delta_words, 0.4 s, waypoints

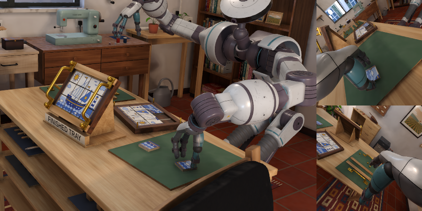R -126 398 2284, 0 100 0, -73 0 -68, 119, tips 21 -14 152, 30 130 154, 6 130 155. L 150 652 1363, -1 100 0, 43 1 -90, 68, tips 21 -14 154, 30 -102 155, 6 -102 154. Base. Camera 693, 2 32 95, 100 -8 0

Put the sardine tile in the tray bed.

R down 1t500500500i500500500m500500500 L left 1 down 13 tipaway 0 open 1t500500500i500500500m500499500 B500500500
